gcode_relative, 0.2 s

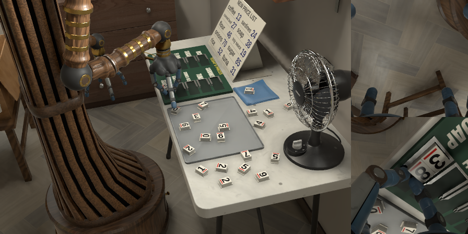R 350 -100 776, 0 0 -100, 97 -24 0, 4, tips 0 -12 179, 139 0 164, 0 12 179, -140 0 163. L 198 419 567, 0 0 -100, 0 -100 0, 195, tips 0 110 179, 110 0 179, 0 -110 179, -110 0 179. Base. Camera -242 -1572 1774, 31 75 -58, 90 -44 -8

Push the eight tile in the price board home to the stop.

T1 G91 G1 X0.6 Y1.7 Z0.9 A0.0 B0.0 C0.0 S4.7
